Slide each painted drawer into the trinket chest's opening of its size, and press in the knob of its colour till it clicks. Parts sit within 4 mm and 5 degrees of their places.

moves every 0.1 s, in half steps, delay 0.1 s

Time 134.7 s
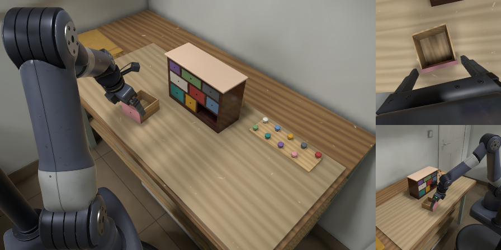C546 R452669437521594526578500438110e442558359

R501512498
hold
R499498497
hold
R501498498501500498460
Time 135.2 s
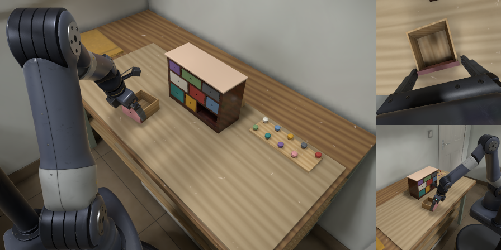C546 R452671437521594526578500438110e441558360

R501500498500500500460
R501500498500500500460
R501498498500500500460
R500498500502500501490
R500498500502500501490
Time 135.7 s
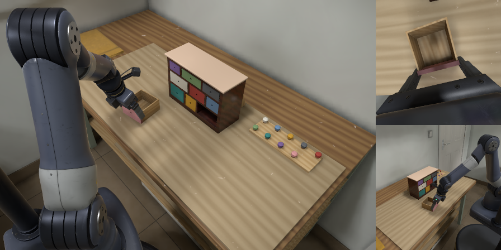C546 R452672437522594526578499438093e442558360

R502496497500500500490
R508480491
R520464484
R549464463
R578474441
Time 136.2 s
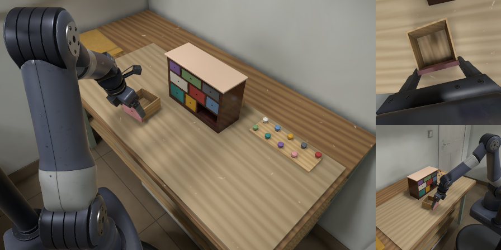C546 R455667435521594527578500438093e444555354

R594486428
R597494427501504498500
R603500429499510497500
R606502434498514499500
R599500448500516500500
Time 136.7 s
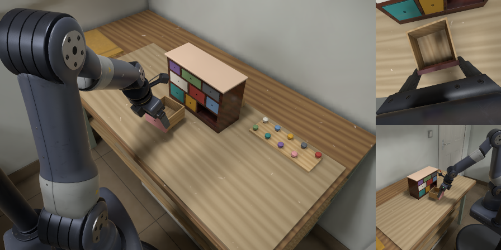C546 R481665417522594526575500434093e451551342

R587500467501518498500
R565502488501514498500
R545504504
R523500508
hold
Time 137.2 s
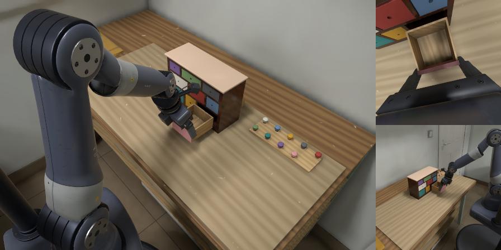C546 R499665412525594524568501427093e456552343

hold
R499500497500502500500
hold
hold
hold
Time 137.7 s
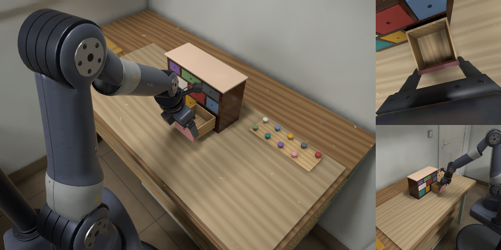C546 R500665412525594523567500426093e456552343

R503502502
R507504504497500501500
R512502508
R517500511500500500500
R526498519
R534498525
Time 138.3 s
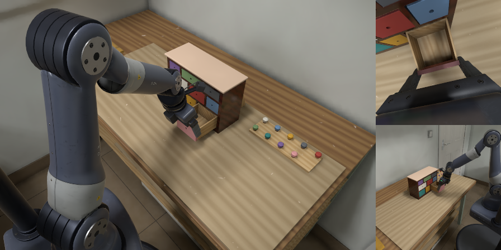C546 R503666415525594522568500426093e459554347

R534498528
R533500529
R530500527
R529498524
R526498519
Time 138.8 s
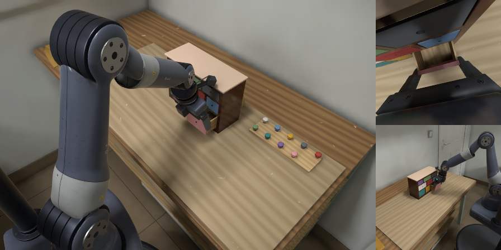C546 R511666423525594522567500426093e464558354

R519498515
R511498509
hold
hold
hold
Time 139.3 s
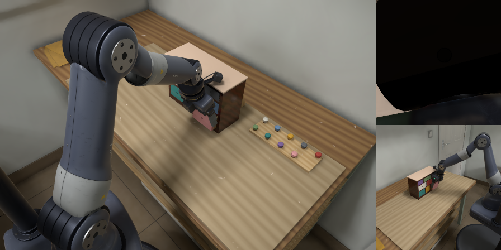C546 R515666426525594522567500426093e466559356

hold
R499498497500500500514
R499498497500500500511
hold
hold
R499500497
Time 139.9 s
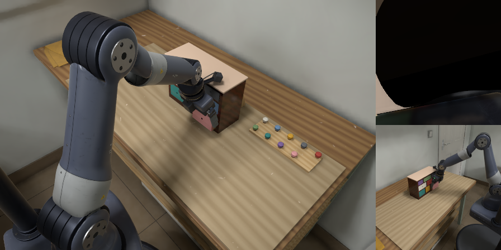C546 R515666426525594522567500426104e466559355

R492504490505500496500
R485508483507500493500
R480510479508500491500
R483510482508500491500
R489506488
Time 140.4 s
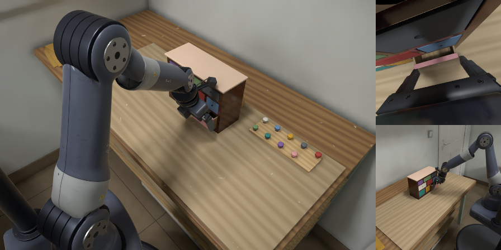C546 R511669422531591528568500426104e463557353

hold
hold
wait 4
R499500497500500500472
hold
hold
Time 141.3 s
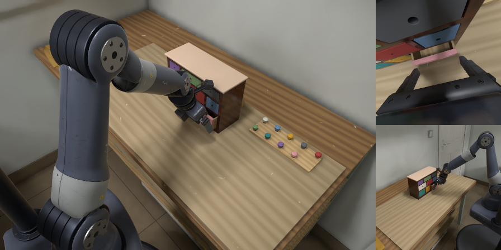C546 R511669422531591528568500426095e462557352

R501498498
hold
hold
R502498501
R508498506
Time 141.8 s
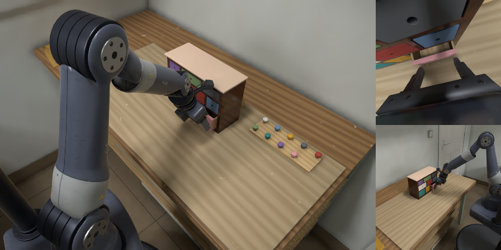C546 R511669422531591528568500426076e463557353

R512500511
R514500514
R514500514
R516500513
R513500509503500499500
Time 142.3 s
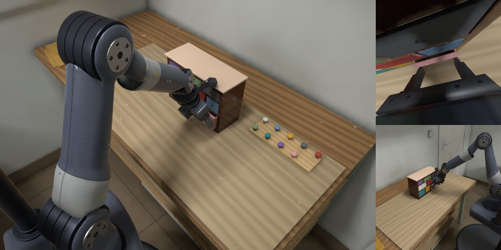C546 R514669425531591528568500426076e465559356

R510498507
R507498504
hold
hold
hold
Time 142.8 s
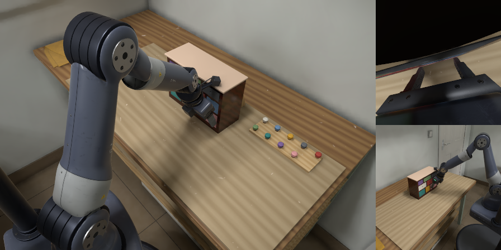C546 R516669427531591529568500426076e466559356

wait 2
R502498475500500500460
R509496446500500500460
R539490420500502500464
R569486404499506502500
R592484395498528503500
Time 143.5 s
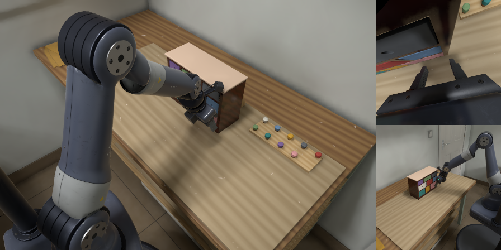C546 R522668415531591529567500426048e467556348

R601486399497552508500
R606488412497570508500
R613488424497582508500
R614490441496588507500
R615492457497592505500
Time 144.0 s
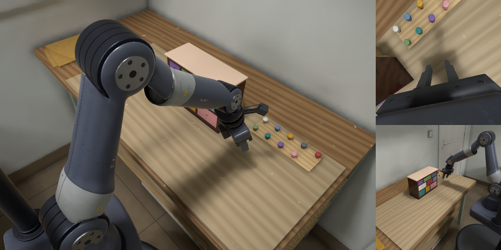C546 R550665391535593508516502401034e479560346

R613494474496592502500
R610496489497584501500
R602506510498560499500
R587516524499532497500
R560524526499514497500
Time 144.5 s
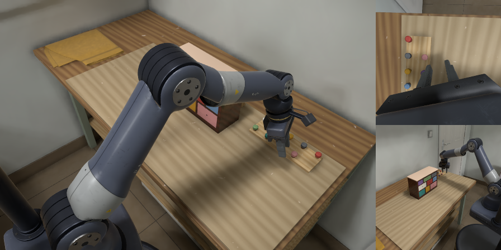C546 R581666390528594482448500415034e500578356

R534526518
R513516509
R502504504
hold
hold
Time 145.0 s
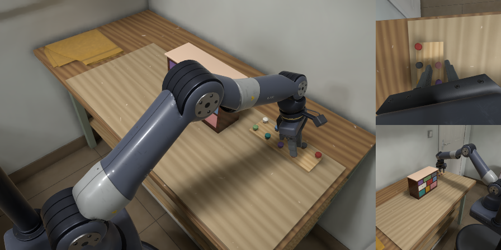C546 R586669392529594481446500416034e503584359

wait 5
R498498499
hold
hold
R498506499
R498514499
R500522500
R500524500
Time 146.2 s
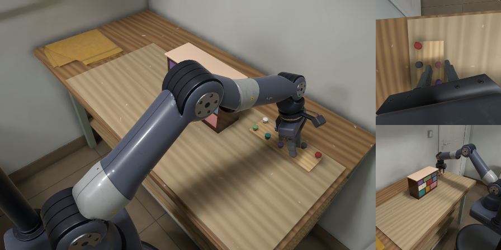C546 R586671393529594482446500416034e504585360

R498518499
R499508497
R499502497
hold
hold
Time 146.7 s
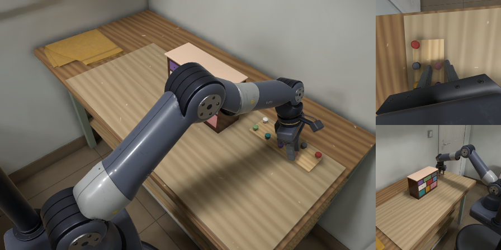C546 R586675393529594482446500416034e505586360

hold
hold
R500498500500500500466
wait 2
R499498497
hold
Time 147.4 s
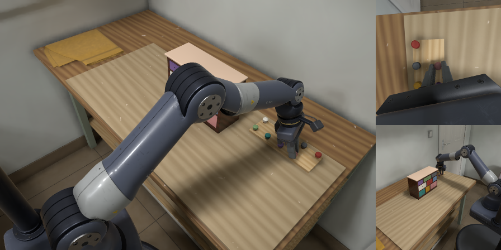C546 R586675393529594482446500416017e505586360

hold
R498492499
R498482499
R495472497496494499500
R489464491487484498500
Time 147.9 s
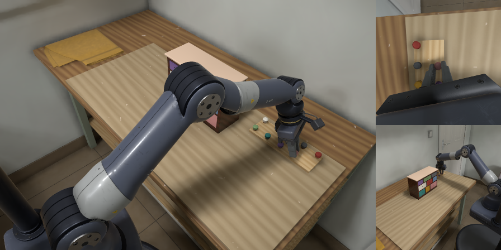C546 R586672392529594481448499415017e504585360

R477458477469468496500
R461450465450450496500
R451448462440438496500
R444448465436434498500
R441454473433432499500
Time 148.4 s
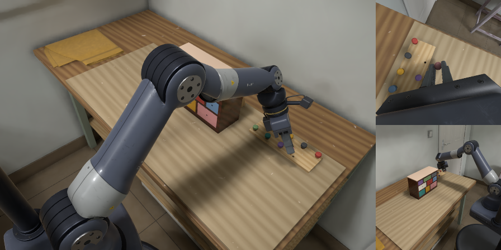C546 R574658384550576458496454411017e491573359

R438462481433430499500
R438470488433432499500
R438474495433434499500
R437480504432432501500
R438486509434434502500
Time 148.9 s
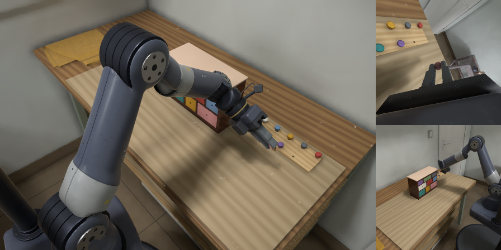C546 R559651382576551459536415461017e476564358

R438492517433432499500
R436498524432432498500
R436504532433434496500
R437508537434434494500
R435514543432432493500
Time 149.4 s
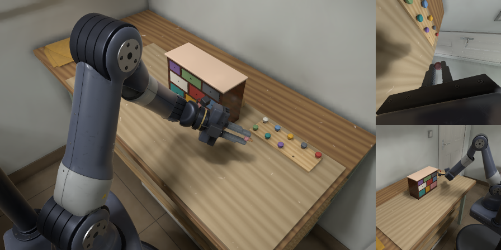C546 R540652391595529494528418550017e466561359

R432518551433432492500
R434524559436434488500
R435528562437432487500
R436532568438432485500
R436536570441430484500
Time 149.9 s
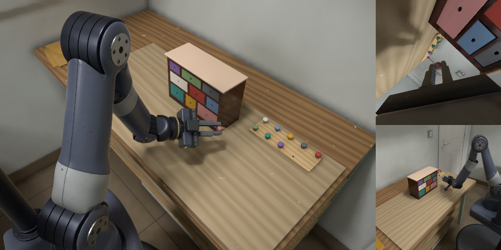C546 R523658406591526533479458589017e461562364

R442538572445432482500
R457536568452438482500
R474530560463452487500
R493520546478470493500
R503508528491484496500
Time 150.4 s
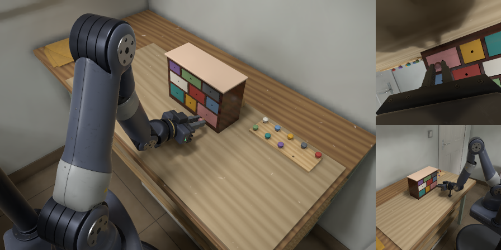C546 R513667423571534562435499576017e464565368

R502502511
hold
hold
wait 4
R503498499
R506498502
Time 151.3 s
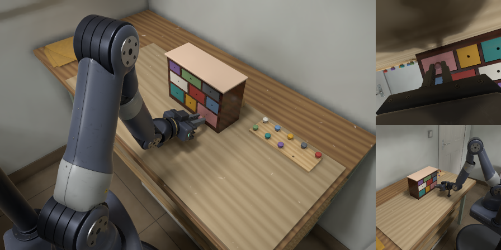C546 R513668425569534563432500574017e464566368

R508498503
R508498503
R508498506
R508498506
R508498506
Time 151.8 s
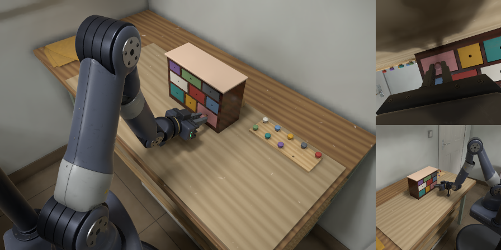C546 R515667427569534563433500574017e465566368

R507498507
R507500507
R507498507
hold
R501500498500500500500
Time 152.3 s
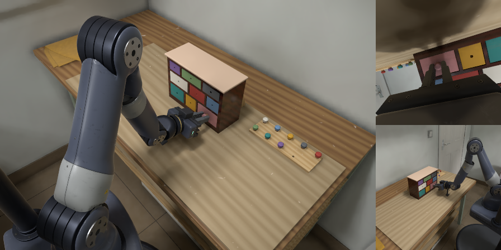C546 R516668428569535563433500574017e466566368

R500498500
hold
hold
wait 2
R500498500501498498517
hold
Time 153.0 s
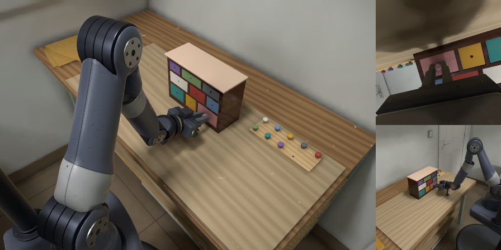C546 R516668428569535563433500574017e466566368

hold
hold
R501498496
R492494480508508503500
R480488458517520507500
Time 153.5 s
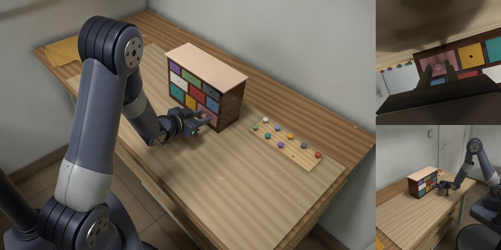C546 R516667426570534563434498575034e465566368

R490478443534540511500
R514466435552558513500
R534458434562566515500
R547452433569570515500
R556454434570570513500
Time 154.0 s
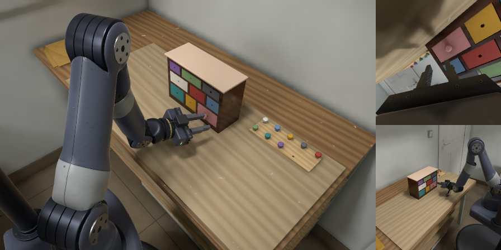C546 R519659412590522538473458587034e459564368

R560458435572568512500
R563460438574566508500
R567462443572566507500
R572468450573566506500
R574472453574566504500
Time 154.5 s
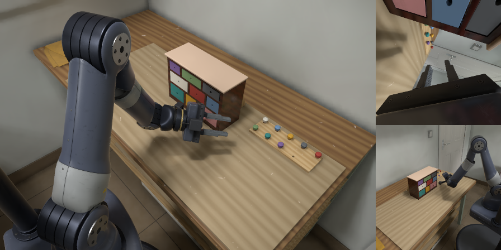C546 R538648395597523487526409533034e463562363

R574478461574566504500
R574482468573566503500
R572490478571564502500
R570496489572564500500
R570504499572564500500
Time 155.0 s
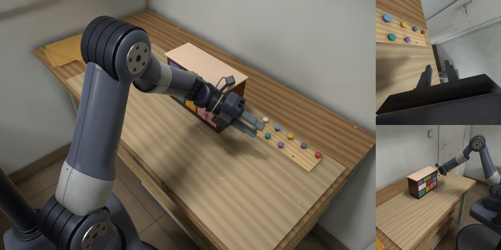C546 R556644388579544457526413458034e474565361

R570510511571564502500
R570518525570564503500
R568526538567562504500
R565538550566562506500
R563548561566560506500
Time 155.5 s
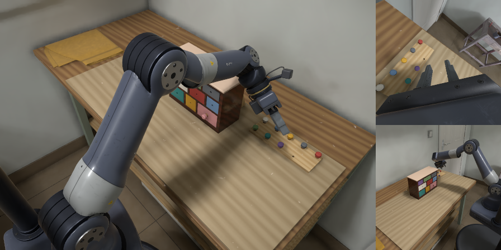C546 R575650395549576457484459410034e492578365

R554560567560554507500
R542568567554546509500
R529564550539532507500
R514552529521516502500
R504530512509506501500
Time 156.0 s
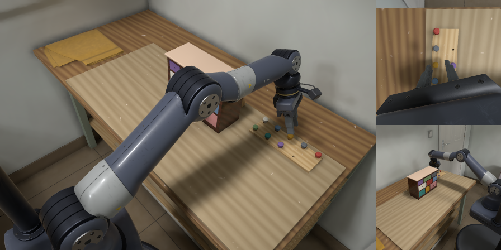C546 R587666411528594480447498415034e506597370

hold
hold
R498498499
hold
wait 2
R499506497499500497500
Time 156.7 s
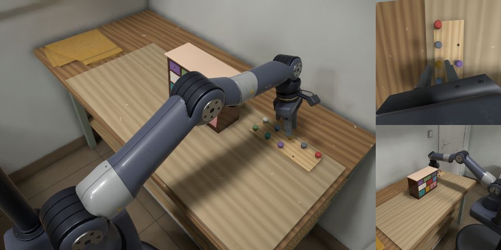C546 R587669412528594482446499416034e506598370

R501516498
R499522497
R499524497
R499518497
R498512499
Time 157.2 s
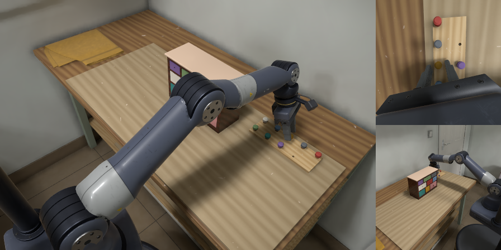C546 R587674412529594481446500416034e507600370

hold
hold
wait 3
R499498497501498498466
hold
R498498499500500500500
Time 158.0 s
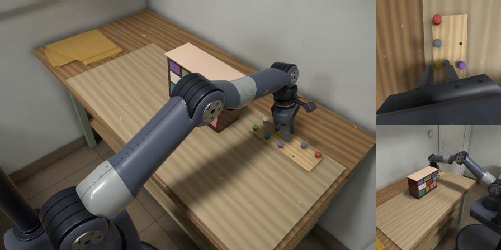C546 R587675412529594482447500415026e507599370

hold
hold
R499498497
R499492497
R499482497
R493468493497496498500
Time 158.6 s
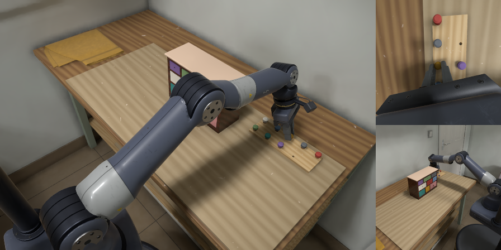C546 R587674412529594481446500416017e506599370

R484454484491490499500
R466444468481478497500
R443442445467464495500
R423448432458454494500
R414458431454450493500
